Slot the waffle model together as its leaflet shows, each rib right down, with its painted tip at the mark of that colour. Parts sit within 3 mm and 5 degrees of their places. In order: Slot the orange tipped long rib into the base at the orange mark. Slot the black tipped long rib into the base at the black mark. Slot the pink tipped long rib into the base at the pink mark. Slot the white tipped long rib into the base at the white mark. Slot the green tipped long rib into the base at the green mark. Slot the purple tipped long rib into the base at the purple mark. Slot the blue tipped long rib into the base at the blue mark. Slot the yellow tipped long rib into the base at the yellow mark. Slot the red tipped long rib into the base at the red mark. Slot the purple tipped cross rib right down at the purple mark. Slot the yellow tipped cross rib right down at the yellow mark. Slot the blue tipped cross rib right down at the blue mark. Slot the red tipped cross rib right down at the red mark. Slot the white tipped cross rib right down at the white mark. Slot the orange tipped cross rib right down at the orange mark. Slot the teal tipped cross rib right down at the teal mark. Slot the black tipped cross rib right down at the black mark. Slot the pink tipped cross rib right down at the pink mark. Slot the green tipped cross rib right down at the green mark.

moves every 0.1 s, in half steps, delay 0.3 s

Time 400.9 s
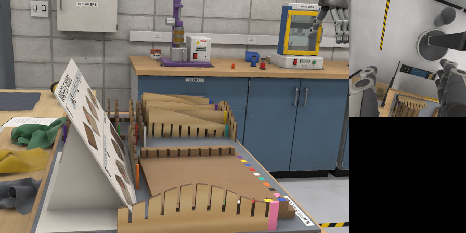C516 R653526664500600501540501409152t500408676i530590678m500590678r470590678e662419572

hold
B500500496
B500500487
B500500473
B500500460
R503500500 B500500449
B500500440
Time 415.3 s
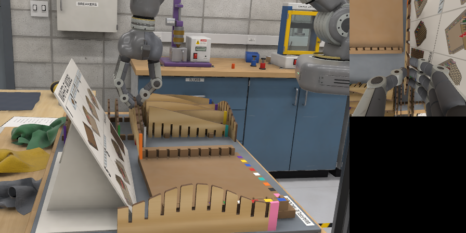C516 R479562512492600503402493482000t500488675i530511678m500511678r470511678e554446561

R562504435503498503500
R566510426503498503500
R567510425501496501500
R567508425501496501500e514496465
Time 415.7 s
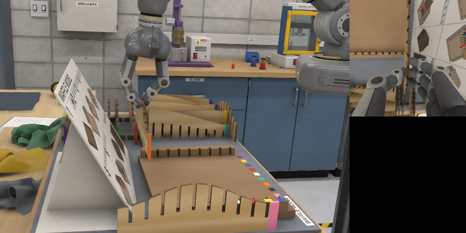C516 R485561505492600503402493481000t500488675i530511678m500511678r470511678e557443558

R565506429
R554512443501498501500
R537516458
R521518478499498501500
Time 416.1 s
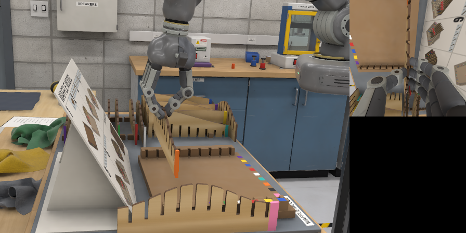C516 R500563488490599505403491478000t500488675i530511678m500511678r470511678e562441549

R509514492
R504506499
hold
hold
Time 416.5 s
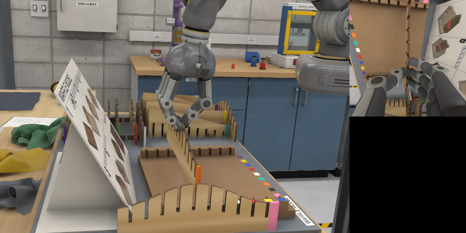C516 R509567479488599505403490477000t500488675i530511678m500511678r470511678e563442543

hold
hold
R499504499
R497510497501500499500
R497512497
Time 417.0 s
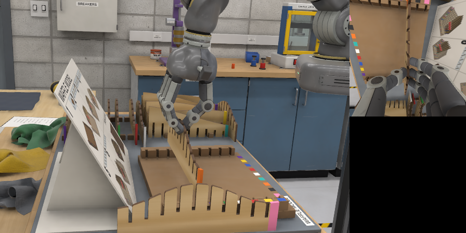C516 R509567479488599505403490477000t500488675i530511678m500511678r470511678e563442543

R500512497503500500500
R502510496500500500500
R502510496497500500500
R500514503492500500500
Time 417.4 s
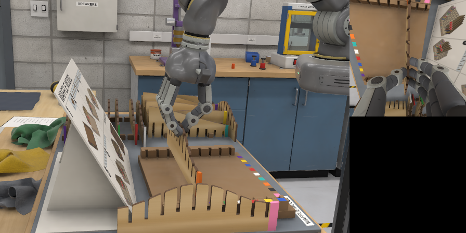C516 R509569478489599505403491477000t500488675i530511678m500511678r470511678e562444542

R501518507490500498500
R501512504493500498500
hold
hold
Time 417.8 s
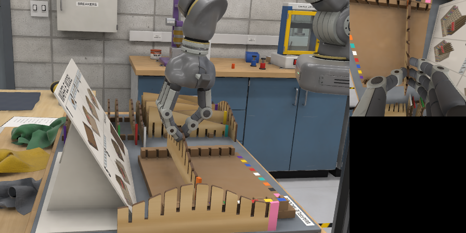C516 R509572478489599502403490478000t500488675i530511678m500511678r470511678e560445543

hold
hold
R500506500
R500510500
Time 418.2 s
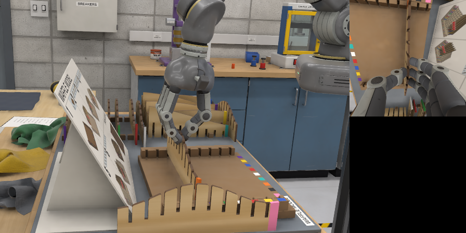C516 R509573478490599500403490478000t500488675i530511678m500511678r470511678e560445544

R501512499
R501512499
hold
hold
hold
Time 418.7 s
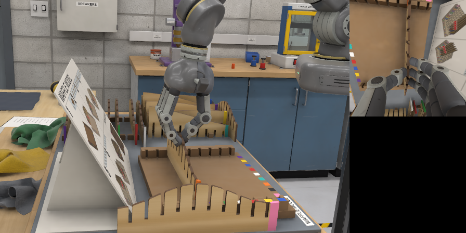C516 R509575479490599500403490478000t500488675i530511678m500511678r470511678e560446543

Rt500520490i500488494m500488495r500488495
Rt500507497i500496498m500496498r500496498
Rt500499500i500501500m500501500r500501500
Rt500498500i500502500m500502500r500502500
Rt500497500i500503500m500503500r500503500
Rt500497500i500503500m500503500r500503500
hold
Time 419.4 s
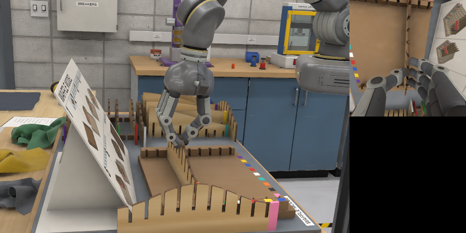C516 R509576479490599500403490478002t500487676i530512678m500512678r470512678e559446543

hold
Rt500499500i500501500
Rt500499500
Rt500499500
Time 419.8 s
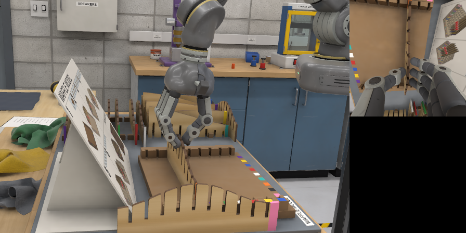C516 R509576478490599500403490478009t500483676i530515678m500515678r470515678e559446543

Rr500501500
R500500500t500499500
R500496500t500497500i500503500m500503500r500503500
R501476501
R503456506500504500500
R513456532501524499500i500501500
R520470558503544500500
R522486575503556500500
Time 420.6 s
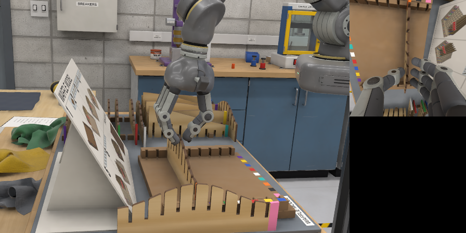C516 R509571479490599500403490479015t500480676i530518678m500518678r470518678e561443544

R525496578503560497500
R525500580503560497500
R525500580504560499500e525478521
R526500579504562499500
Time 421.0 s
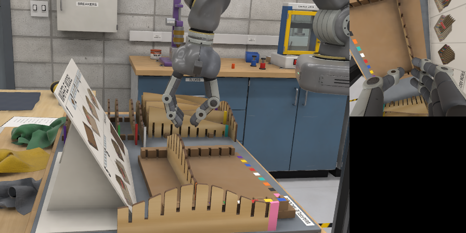C516 R514567493491599506402491518016t500480676i530519678m500518678r470518678e569435548

R525500578504562496500
R523502579503560494500
R522502580502560496500
R525502580503560497500
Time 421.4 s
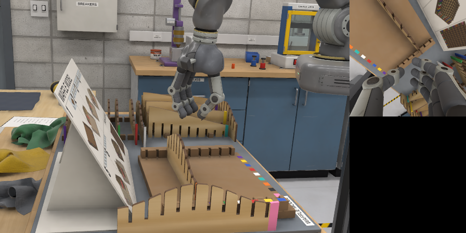C516 R519567509495599510417490556016t500480676i530519678m500518678r470518678e574432552

R528500581503560497500
R526502579502560496500
R525502580500560494500
R522502580499560496500
